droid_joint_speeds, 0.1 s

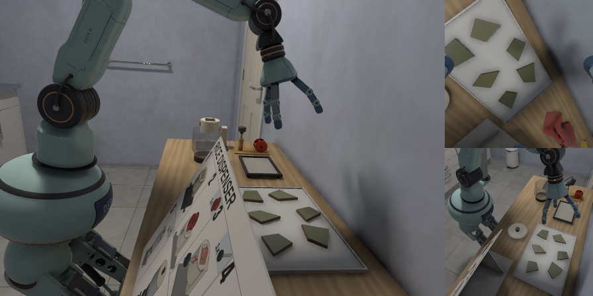R joints 6 10 91 -8 49 61, 545 -85 272, 32 -16 -93, 42 -86 29, 142, tips 0 -82 147, 71 41 147, -71 41 147. Torso joints 215. Base. Camera 322 -802 419, 8 95 -32, 100 -6 7

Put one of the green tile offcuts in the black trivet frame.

[0.13, 0.10, -0.07, 0.29, -0.14, 1.29, 0.00, 0.000, 0.000, 0.000, 0.000, 0.000, 0.000, 0.000, 0.000, 0.000, 0.000, 0.000, 0.000, 0.00]
